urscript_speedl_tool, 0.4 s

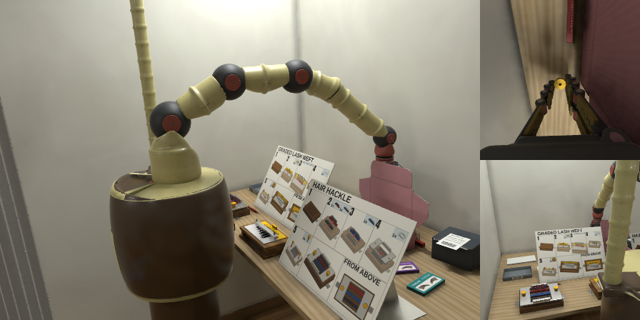R 505 593 1382, 1 100 0, -91 1 -41, 23. Base. Camera 662, -2 25 97, 100 9 0

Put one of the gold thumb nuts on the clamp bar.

speedl(in_tool([-0.102, -0.012, -0.237, -0.01, -0.02, -0.22]), a=5)
rq_move(255)
set_base([0.000, 0.000, 0.000])
